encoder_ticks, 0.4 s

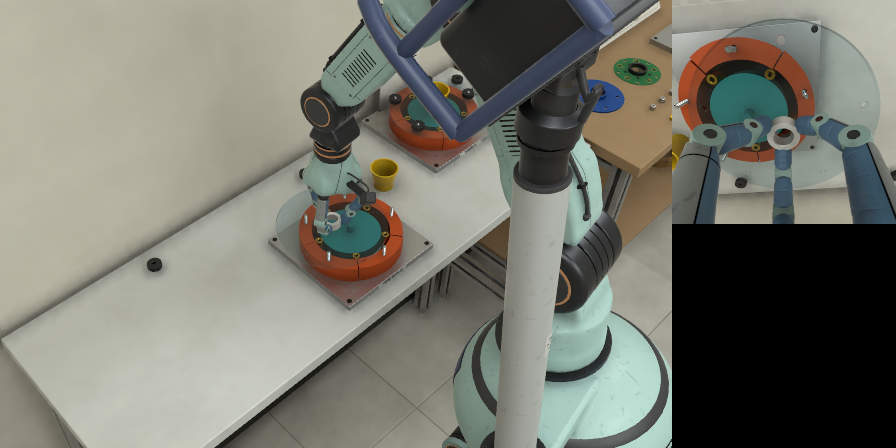R joints 1 14 125 1 33 -48, 374 -6 950, 0 1 -100, 69 73 0, 26, tips 0 -21 146, 18 10 146, -18 10 145. Torso joints 288. Base. Camera -211 755 1932, 42 -55 -72, -79 -61 1
2060,2213,3469,2057,2428,1499,26,0,-21,146,18,10,146,-18,10,145,288,0,0,2048

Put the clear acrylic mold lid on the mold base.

2131,2216,3477,2071,2419,1400,11,0,-9,140,4,1,139,-5,0,137,288,0,0,2048
